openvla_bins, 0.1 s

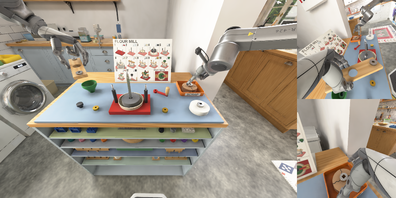R 264 -121 586, -35 41 84, 74 -43 52, 72, tips 9 -10 133, 16 111 134, 7 47 80, -11 43 71. L -322 -156 442, 16 88 45, -82 37 -44, 43, tips 14 -20 134, 26 -79 135, 6 -80 135, -11 -47 60. Camera 381, 0 -77 -63

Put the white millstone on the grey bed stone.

128 136 116 128 134 133 178 128 128 128 128 128 128 128 128 128 128 128 128 128 128 128 128 128 128 70 128 128 128 128 128 128 128 128 128 128 128 128
